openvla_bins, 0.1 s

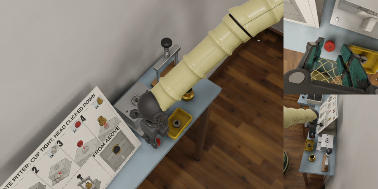R 51 148 1145, 9 50 86, 66 -68 32, 42. Camera 1118, -9 -50 -86

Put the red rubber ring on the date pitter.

128 129 129 128 128 128 95
